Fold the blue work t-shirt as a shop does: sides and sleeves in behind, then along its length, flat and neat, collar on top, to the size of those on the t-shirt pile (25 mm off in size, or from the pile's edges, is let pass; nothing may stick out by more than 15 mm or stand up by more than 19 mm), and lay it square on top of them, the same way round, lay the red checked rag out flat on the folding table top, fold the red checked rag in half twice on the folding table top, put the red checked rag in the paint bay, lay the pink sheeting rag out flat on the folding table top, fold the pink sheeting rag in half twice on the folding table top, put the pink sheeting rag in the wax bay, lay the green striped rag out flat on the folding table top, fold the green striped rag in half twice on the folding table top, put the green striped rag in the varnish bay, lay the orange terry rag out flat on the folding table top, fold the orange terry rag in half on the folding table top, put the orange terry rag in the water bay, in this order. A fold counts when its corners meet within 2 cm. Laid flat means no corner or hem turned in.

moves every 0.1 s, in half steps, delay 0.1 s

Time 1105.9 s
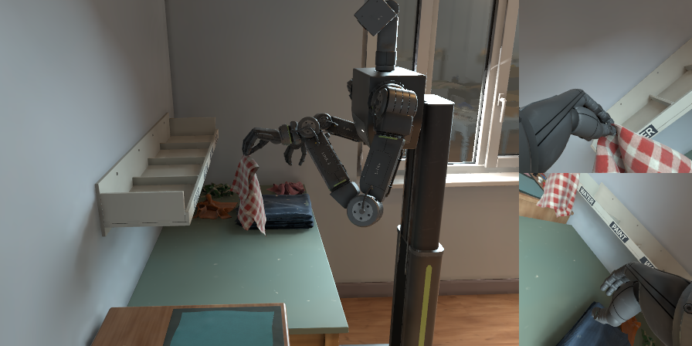C518 R534636701487599495406486469030t512518604i518561605m503561605r490561602l477563592e633614713 L487593595433575500575567501000t513468606i517455606m503458606r489461602l477460592e573629558

hold
hold
hold
hold
hold
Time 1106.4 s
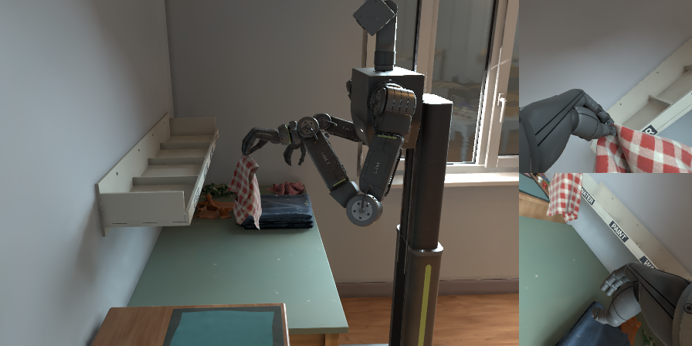C518 R534636700487599495406486469030t512518604i518561605m503561605r490561602l477563592e632614713 L487593594433575500575567501000t513468606i517455606m503458606r489461602l477460592e573629558

hold
hold
R504500497 L504500497
R504510497e500512500 L504510497e500512500
R503526499e500528500 L503526499e500528500
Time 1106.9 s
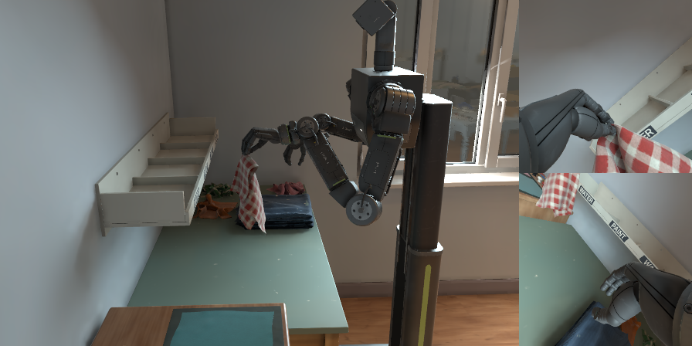C518 R534636700487599495406486469030t512518604i518561605m503561605r490561602l477563592e633614712 L487594595433575500575567501000t513468606i517455606m503458606r489461602l477460592e574629558

R501544498e500544500 L503544499e501544498
R501560498e502554496 L501560498e508554497
R501564498e503556495 L501566498e510558498
R503560499e502556496 L502560496e505556498
R503554499e501554498 L504554497e502554501
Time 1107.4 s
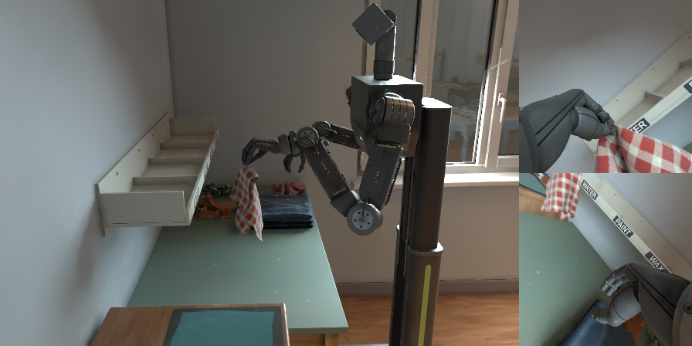C518 R534648700487599495406486469030t512518604i518561605m503561605r490561602l477563592e633624712 L487605595434575500575566501000t513468606i517455606m503458606r489461602l477460592e575640557

R503552499e500554500 L503550499e500554500
R503552499e500554500 L503552499e500554500
R503550499e499554502 L503550499e497554501
R503542499e497554505 L503542499e488552503
Le488536503
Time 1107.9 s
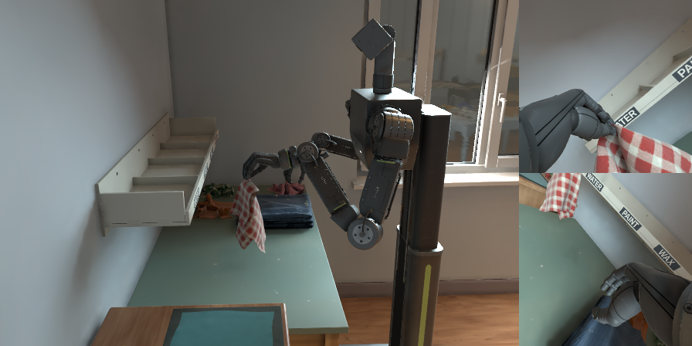C518 R534658700487599495406486469030t512518604i518561605m503561605r490561602l477563592e633636712 L487616595433575500575567501000t513468606i517455606m503458606r489461602l477460592e574651557

R501510498
L501502498
hold
hold
hold
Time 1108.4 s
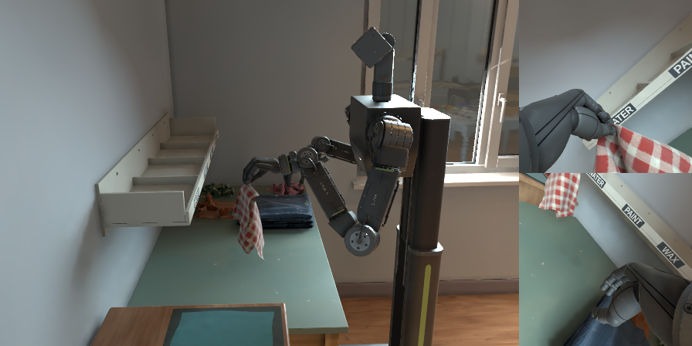C518 R534660700487599495406486469030t512518604i518561605m503561605r490561602l477563592e632638713 L487617595433575500575567501000t513468606i517455606m503458606r489461602l477460592e573653558

hold
hold
hold
hold
hold
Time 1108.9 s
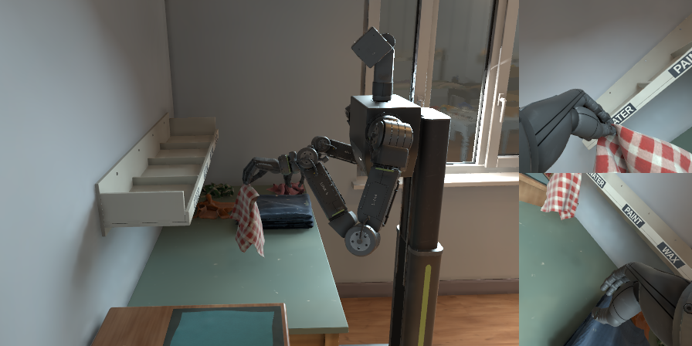C518 R534660700487599495406486469030t512518604i518561605m503561605r490561602l477563592e632638713 L487617594433575500575567501000t513468606i517455606m503458606r489461602l477460592e573653558

hold
hold
hold
hold
hold
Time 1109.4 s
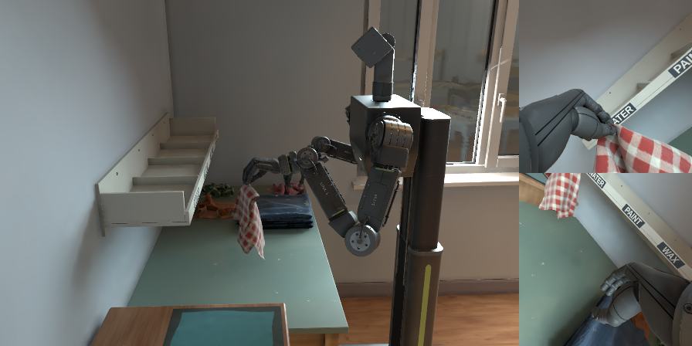C518 R534660700487599495406486469030t512518604i518561605m503561605r490561602l477563592e632638713 L487617594433575500575567501000t513468606i517455606m503458606r489461602l477460592e573653558

hold
hold
hold
hold
hold
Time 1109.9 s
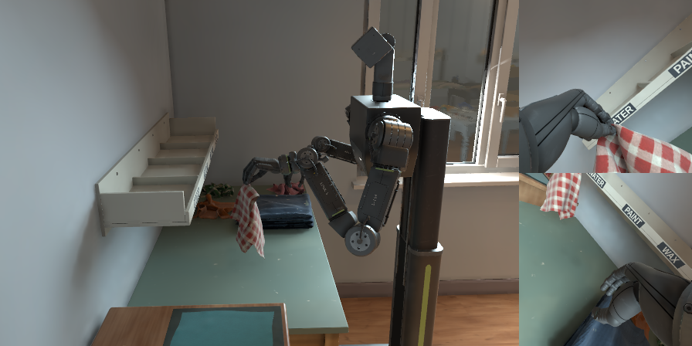C518 R534660700487599495406486469030t512518604i518561605m503561605r490561602l477563592e632638713 L487617594433575500575567501000t513468606i517455606m503458606r489461602l477460592e573653558

hold
hold
hold
hold
hold
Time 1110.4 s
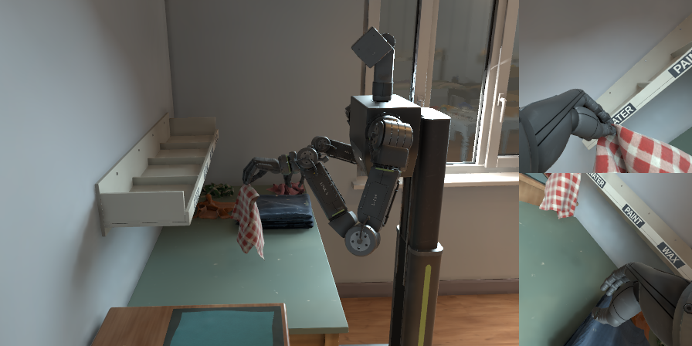C518 R534660700487599495406486469030t512518604i518561605m503561605r490561602l477563592e632638713 L487617594433575500575567501000t513468606i517455606m503458606r489461602l477460592e573653558

hold
hold
hold
hold
R500498496499498502500
